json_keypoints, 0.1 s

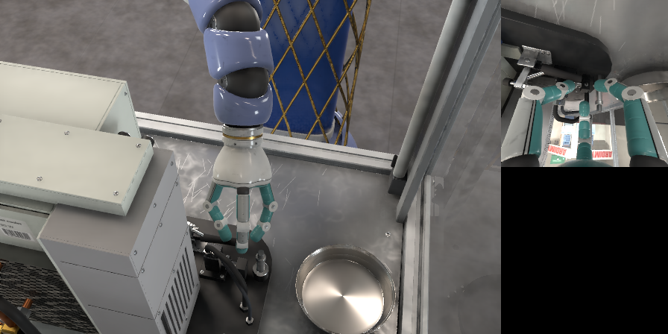R 820 52 74, 57 10 -82, 17 96 24, 36, tips 0 -25 146, 23 13 146, -23 13 146. Camera 1210 162 770, -60 -14 -79, -22 97 -1
{"arm": {"points": [752.2, 39.4, 171.8, 815.4, 25.4, 67.0, 824.7, 78.5, 80.2], "thumb": [0.0, -25.3, 145.9], "index": [22.6, 12.8, 146.4], "middle": [-22.7, 12.9, 146.4]}}

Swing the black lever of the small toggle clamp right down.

{"arm": {"points": [751.9, 41.7, 171.3, 814.3, 28.7, 65.7, 824.1, 82.8, 80.1], "thumb": [0.0, -27.7, 147.2], "index": [22.4, 13.2, 147.1], "middle": [-22.5, 13.3, 147.1]}}
